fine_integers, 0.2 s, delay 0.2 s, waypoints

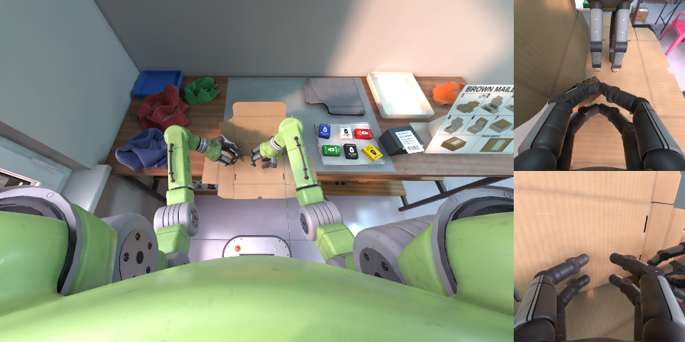R 483 -11 26, -1 42 -91, -3 91 42, 29, tips 19 -22 146, 18 23 147, -18 22 146, -18 -23 146. L 492 91 51, 4 -77 -64, -100 -3 -2, 0, tips 18 4 145, 18 -4 146, -18 -5 146, -18 4 146. Base. Head 0 64. Camera 93 1 733, 44 0 -90, 0 -100 0
48308,-1080,2560,469,-30621,-6716,2893,1853,-2190,14602,1842,2303,14650,-1842,2235,14623,-1842,-2319,14640,49206,9114,5058,17328,-16902,8286,0,1831,424,14497,1842,-444,14605,-1842,-492,14550,-1842,390,14596,0,0,0,11,11163

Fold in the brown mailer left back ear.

48148,-1136,1848,482,-30609,-6773,4148,1845,-3319,14904,1842,2234,14658,-1842,2257,14614,-1842,-2748,14819,47736,10609,6510,16829,-18150,8187,0,1898,-2678,12203,1842,4053,10705,-1842,3913,10848,-1842,-4104,10695,-28,1,0,-78,11157
